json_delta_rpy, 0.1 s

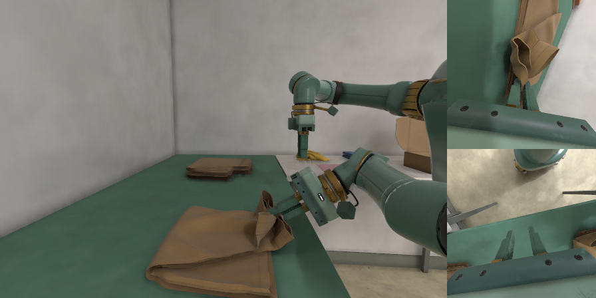R 447 -257 144, 0 0 -100, -1 100 0, 30. L 552 13 45, 85 -6 -52, 52 0 85, 7. Base. Camera 593 547 259, 13 -98 -12, -99 -13 -1

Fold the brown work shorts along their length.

{"left": {"position": {"x": -3.1, "y": -0.2, "z": -4.2}, "rotation": {"roll": 0.1, "pitch": -1.0, "yaw": 0.2}, "grip": 0.05}}
